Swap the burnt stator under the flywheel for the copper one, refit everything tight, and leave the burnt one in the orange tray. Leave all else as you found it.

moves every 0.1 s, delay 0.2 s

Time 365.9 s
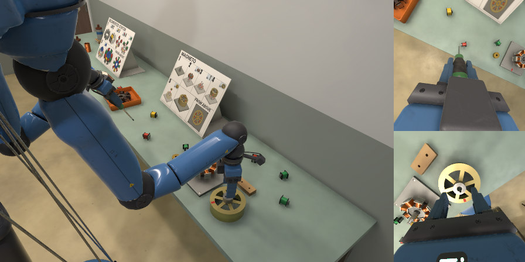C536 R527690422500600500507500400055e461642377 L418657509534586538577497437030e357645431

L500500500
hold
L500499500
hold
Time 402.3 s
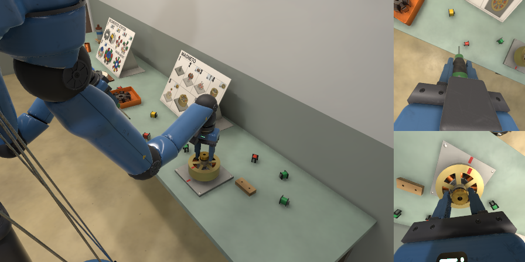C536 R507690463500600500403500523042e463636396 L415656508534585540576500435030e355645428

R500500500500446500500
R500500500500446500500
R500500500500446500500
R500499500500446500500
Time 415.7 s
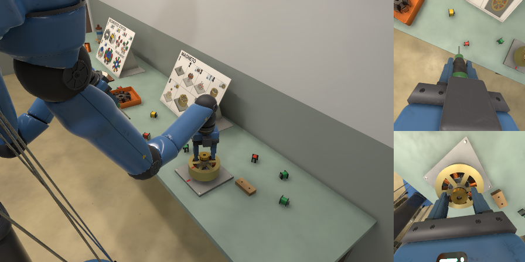C536 R507691463500600500599500517055e463636397 L415656508534585540576500435030e355645428

R499482500500499500500
R498475501501493500500
R497474503503485501500
R496480505504475502500
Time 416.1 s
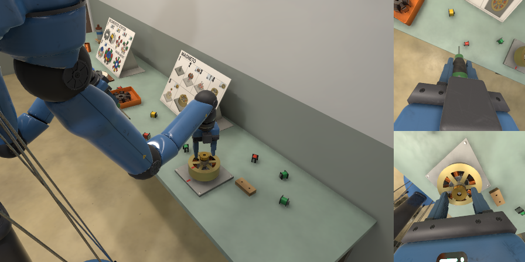C536 R507685463500600500598500519055e463636397 L416656509534585540576500435030e355645428

R495486507505467502500
R495489508506463502500
R495489508507462502500
R494488508508462501500
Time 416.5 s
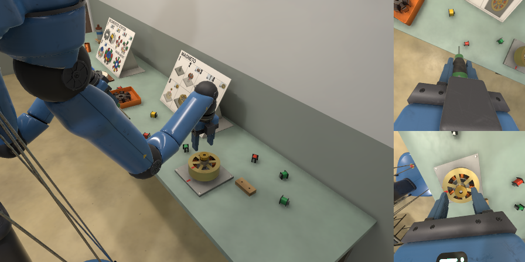C536 R505677466496600507582499557055e463635397 L415656508534585540576500435030e355645428

R494488507509462499500
R494488506509462498500
R494488506509463498500
R494487507510463498500
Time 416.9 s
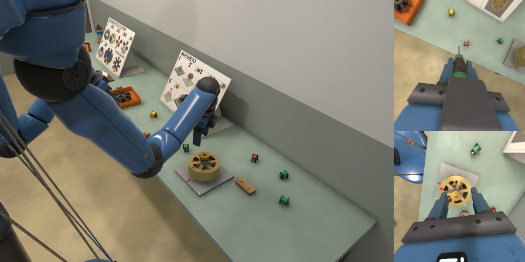C536 R502672470490598515537490592055e464635397 L415656508534585540576500435030e355645428

R494487506511463497500
R495486506511463495500
R494486506512462494500 L501500500
R494486505512463494500 L510502499498501498500
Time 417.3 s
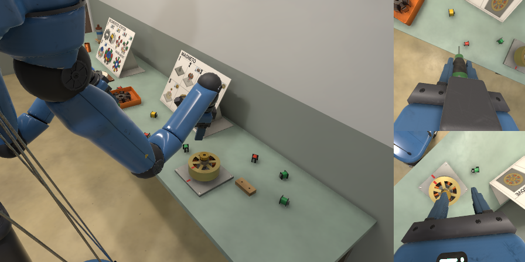C536 R500666472483596523481474595055e465635397 L415656508534585540576500435030e355645428

R494486504512463494500 L521504497494503496500
R494486505513463493500 L538507495489505492500
R494486505514464492500 L552509492485507490500
R494486505514464491500 L558507488483508489500
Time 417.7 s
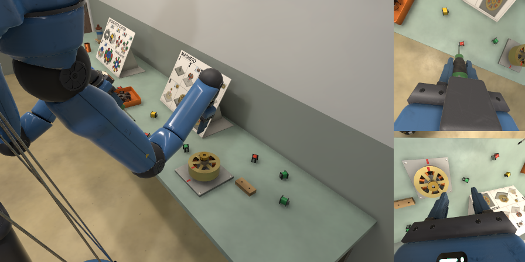C536 R497660475477593529431463563055e466635397 L422657508538586533574492433030e357645431

R494486504515464490500 L559503485482508489500
R494485503515464490500 L558498482481508489500
R493485502515465490500 L555493480480508490500
R493484502516465489500 L552488478479508491500
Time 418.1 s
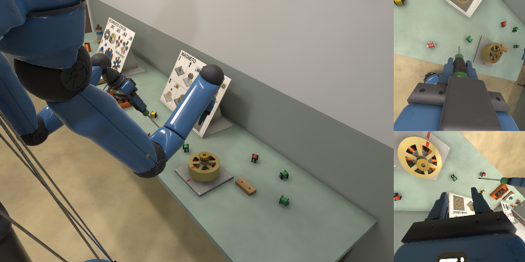C536 R494654477472589536406467508055e466634397 L448660502554584505563463431030e367644443

R493484502517465488500 L549485476479507492500
R493485502517466487500 L545482475479507493500
R493485501517467488500 L541480476480507494500
R495488500514473490500 L530482482485505496500
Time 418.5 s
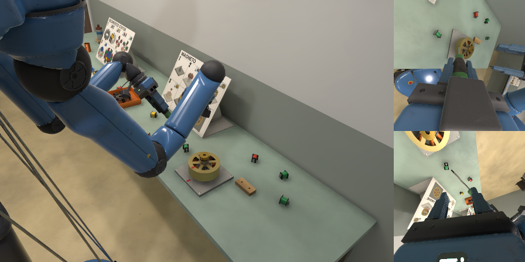C536 R491647477466585541413489452055e467634397 L471655493563573473549436441030e379641454

R497491500510482493500 L519486487490503498500
R498495500505491496500 L508492493495502499500
L502497498498501499500
hold
